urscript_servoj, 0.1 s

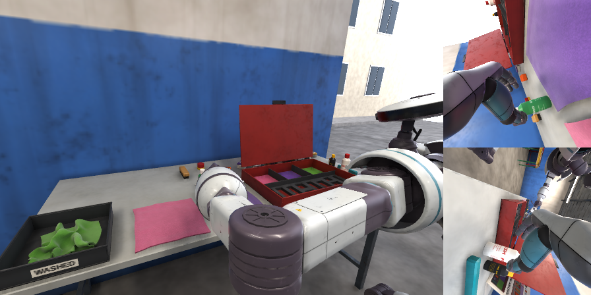R joints 143 110 -108 121 150 -55 -150, 546 -427 931, 83 39 -41, -42 91 0, 74, tips 21 11 153, 30 105 155, 6 105 155. L joints 110 104 -83 121 136 -14 -124, 662 517 932, 89 18 -41, -20 98 -1, 72, tips 22 -12 153, 30 -104 155, 6 -104 154. Torso joints 279. Base. Camera -202 868 1361, 87 -40 -28, -41 -91 2
servoj([2.4900, 1.9112, -1.8845, 2.1142, 2.6223, -0.9553, -2.6174]) # right
rq_move(97) # right
set_thumb([0.021, 0.011, 0.153]) # right
set_index([0.030, 0.105, 0.155]) # right
set_middle([0.006, 0.105, 0.155]) # right
servoj([1.9173, 1.8187, -1.4406, 2.1076, 2.3783, -0.2495, -2.1725]) # left
rq_move(102) # left
set_thumb([0.022, -0.012, 0.153]) # left
set_index([0.030, -0.104, 0.155]) # left
set_middle([0.006, -0.104, 0.154]) # left
set_torso([0.279])
set_base([0.000, 0.000, 0.0000])

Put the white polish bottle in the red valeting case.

servoj([2.4864, 1.8775, -1.9153, 2.1021, 2.6301, -0.9211, -2.6426]) # right
set_thumb([0.022, 0.011, 0.153]) # right
set_middle([0.006, 0.105, 0.154]) # right
servoj([1.9152, 1.8172, -1.4389, 2.1064, 2.3765, -0.2494, -2.1702]) # left
rq_move(101) # left
set_base([0.000, 0.000, 0.0003])
